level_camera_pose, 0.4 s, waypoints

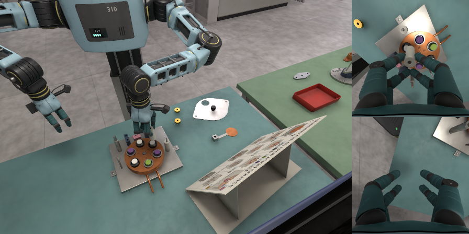R -446 526 486, 0 100 0, 74 0 -67, 38, tips 18 -27 131, 19 27 131, -19 28 131, -19 -27 131. L -123 543 459, 0 100 1, -15 1 -99, 14, tips 18 14 130, 19 -16 131, -19 -6 128, -19 6 128. Base. Camera 1555, -2 72 69, 100 3 0
R389631372500600500574500433038t500500500i500500500m500500500r500500500 L469636365500600501485501401014t500500500i500500500m500500500r500500500 B500500500

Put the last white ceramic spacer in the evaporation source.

R388631372500600500574500433039i500501500 L438638347500600500509500400001t500492497i500515494m500504498r500496498
